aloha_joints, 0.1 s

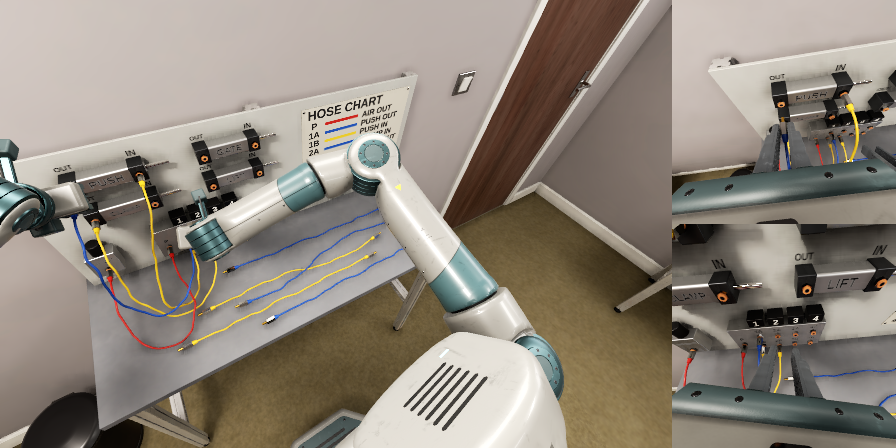R joints 111 0 -107 94 -117 78 -65, 710 105 217, 72 -3 -70, -19 -97 -15, 27. L joints 127 52 -108 102 -100 66 -129, 742 335 379, 71 -2 -70, -2 -100 0, 14. Torso joints 680. Base. Camera 111 124 868, 54 -38 -75, -52 -85 6
[2.210, 0.915, -1.881, 1.773, -1.753, 1.159, -2.244, 0.11, 1.932, 0.008, -1.868, 1.642, -2.042, 1.364, -1.139, 0.21, 0.680, 0.000, 0.000, 0.000]

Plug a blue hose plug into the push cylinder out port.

[2.210, 0.914, -1.881, 1.773, -1.753, 1.159, -2.244, 0.00, 1.931, 0.007, -1.868, 1.639, -2.041, 1.364, -1.141, 0.21, 0.680, 0.000, 0.000, 0.000]
